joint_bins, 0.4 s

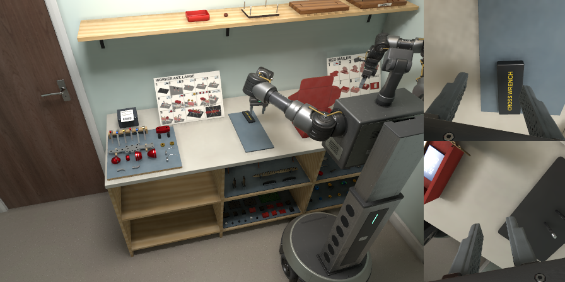R joints 123 42 -120 100 -74 26 -80, 530 -325 1048, 0 10 -100, 72 -69 -7, 30. L joints 98 31 -113 79 -65 5 125, 635 295 895, 15 -3 -99, 23 97 0, 64. Torso joints 723. Base. Camera -801 983 2037, 72 -20 -66, -27 -96 0

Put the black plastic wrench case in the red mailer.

128 128 128 128 128 128 128 70 112 117 129 86 136 122 143 149 128 128 128 128
